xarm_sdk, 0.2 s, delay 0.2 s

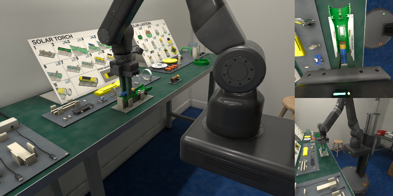R 463 -15 64, 0 0 -100, -100 7 0, 17. Base. Camera -31 561 370, 52 -75 -41, -83 -55 -5
arm.set_servo_cartesian([463.4, -14.7, 63.7, 179.9, -0.1, -94.1])
arm.set_gripper_position(130)
base.move(0.0, 0.0, 0.0)

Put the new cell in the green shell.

arm.set_servo_cartesian([464.2, -14.5, 60.1, 179.9, -0.1, -94.1])
arm.set_gripper_position(2)
base.move(-0.1, 0.0, 0.0)
